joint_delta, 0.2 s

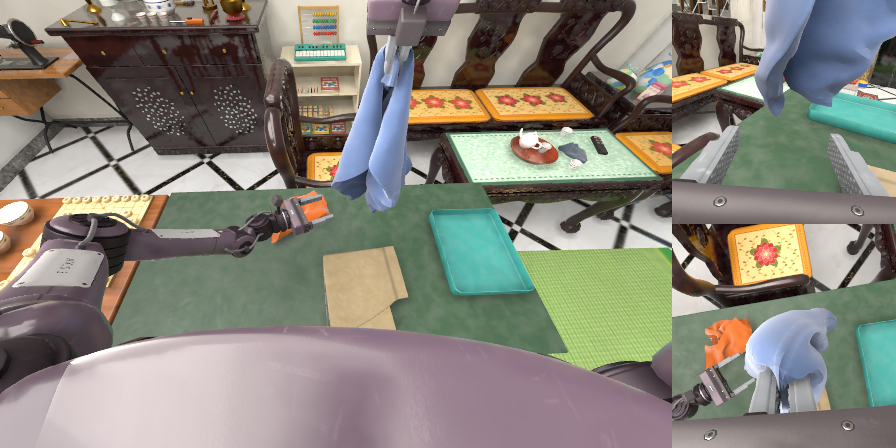R joints 149 14 -126 86 -66 34 -21, 578 -81 1366, 42 0 -91, 0 -100 0, 6. L joints 59 42 -117 76 38 25 73, 558 59 960, 46 -88 -12, -88 -47 1, 80. Torso joints 853. Base. Head 2 58. Camera 126 4 1550, 53 2 -85, 4 -100 0

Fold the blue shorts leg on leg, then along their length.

R501500500501500499500499 L500499501499499500500500
